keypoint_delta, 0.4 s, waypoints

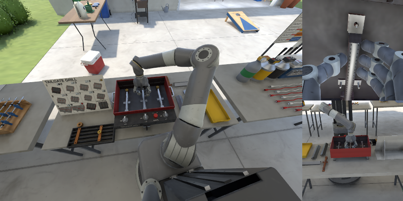R -71 678 552, 6 100 -7, 98 -5 18, 22, tips 0 -23 174, 30 24 177, 0 22 177, -30 20 176. Base. Head -15 55. Camera 773, 0 82 57, 100 0 0

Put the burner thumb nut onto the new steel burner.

R500499500477502495524499504t500487501i500509501m500511501r500514502 B500500500 E499500
